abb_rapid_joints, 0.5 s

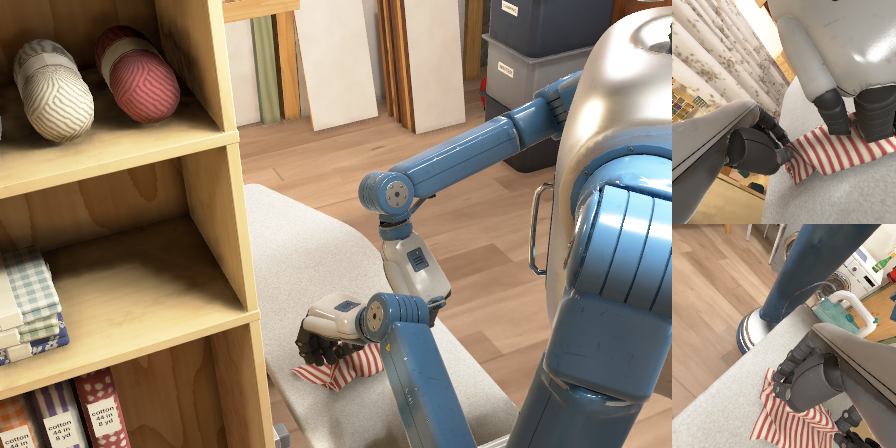R joints 29 54 -58 116 75 -87 -95, 452 -280 957, 21 -14 -97, -81 53 -25, 0, tips 21 51 175, 30 68 177, 6 66 176, -18 70 173, -39 73 155. L joints 8 11 -52 109 -11 -59 31, 561 -138 951, 22 -12 -97, -85 46 -25, 0, tips 26 -70 173, 30 -91 177, 6 -69 178, -18 -77 173, -39 -80 155. Torso joints 641. Camera 84 985 2028, 32 -78 -54, -93 -36 -5
T_ROB_R: MoveAbsJ [29.3,54.5,-58.4,115.6,74.5,-86.5,-95.3], vmax, fine, tool0;
T_ROB_R: g_MoveTo 0.0;
T_ROB_R: Set_thumb [20.8,50.9,174.7];
T_ROB_R: Set_index [30.0,68.3,177.4];
T_ROB_R: Set_middle [5.7,66.3,176.4];
T_ROB_R: Set_ring [-17.5,70.1,172.9];
T_ROB_R: Set_little [-39.3,72.7,155.4];
T_ROB_L: MoveAbsJ [8.4,11.2,-52.3,108.8,-10.6,-58.5,31.0], vmax, fine, tool0;
T_ROB_L: g_MoveTo 0.0;
T_ROB_L: Set_thumb [26.2,-70.1,173.3];
T_ROB_L: Set_index [29.7,-90.7,177.2];
T_ROB_L: Set_middle [6.0,-69.4,178.2];
T_ROB_L: Set_ring [-18.0,-76.8,173.0];
T_ROB_L: Set_little [-39.4,-80.2,155.3];
Set_torso [641.3];

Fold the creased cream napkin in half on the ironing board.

T_ROB_R: MoveAbsJ [30.0,53.4,-58.9,111.9,73.4,-86.1,-98.7], vmax, fine, tool0;
T_ROB_R: Set_thumb [22.7,60.3,171.6];
T_ROB_R: Set_index [28.7,60.7,174.2];
T_ROB_R: Set_middle [5.9,65.0,175.7];
T_ROB_R: Set_ring [-17.5,70.4,172.9];
T_ROB_L: MoveAbsJ [8.3,9.1,-51.6,104.5,-13.6,-55.5,32.8], vmax, fine, tool0;
T_ROB_L: Set_thumb [22.7,-78.0,170.2];
T_ROB_L: Set_index [29.5,-86.3,176.1];
T_ROB_L: Set_middle [6.0,-65.4,175.8];
T_ROB_L: Set_ring [-18.0,-77.4,173.0];
T_ROB_L: Set_little [-39.4,-80.3,155.2];
